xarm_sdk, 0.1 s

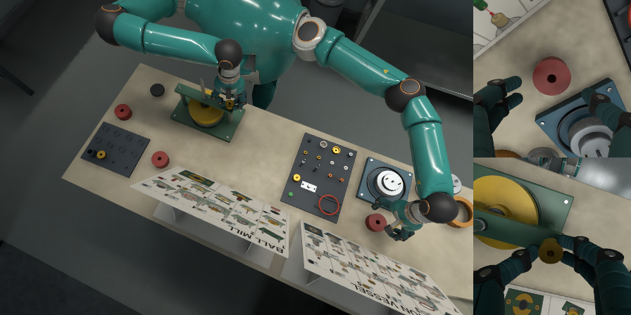R 334 69 148, -1 0 -100, -34 94 0, 21, tips 0 -23 145, 12 14 146, -12 16 146. L 480 660 65, 0 0 -100, -59 -81 0, 73, tips 0 45 145, 12 -45 146, -12 -45 146. Base. Camera 756 271 917, -31 -13 -94, -39 92 0
right.set_servo_cartesian([333.8, 69.1, 148.1, -179.9, -0.6, -160.3])
right.set_gripper_position(142)
right.move_thumb(0.0, -22.9, 145.1)
right.move_index(11.5, 14.4, 146.3)
right.move_middle(-11.5, 16.2, 146.4)
left.set_servo_cartesian([479.7, 660.0, 65.4, 179.9, 0.1, -36.1])
left.set_gripper_position(492)
left.move_thumb(0.0, 45.4, 145.1)
left.move_index(11.5, -44.8, 146.3)
left.move_middle(-11.5, -44.7, 146.3)
base.move(0.0, 0.0, 0.0)

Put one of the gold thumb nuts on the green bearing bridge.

right.set_servo_cartesian([333.6, 68.6, 148.3, -180.0, -0.4, -161.3])
right.set_gripper_position(43)
right.move_thumb(0.0, -16.8, 143.2)
right.move_index(11.5, 8.9, 144.5)
right.move_middle(-11.5, 10.9, 144.6)
left.set_servo_cartesian([479.5, 659.8, 65.7, 179.9, 0.1, -36.1])
left.set_gripper_position(496)
left.move_thumb(0.0, 45.2, 145.2)
left.move_index(11.5, -45.1, 146.3)
left.move_middle(-11.5, -45.0, 146.3)
base.move(0.0, -0.1, 0.0)
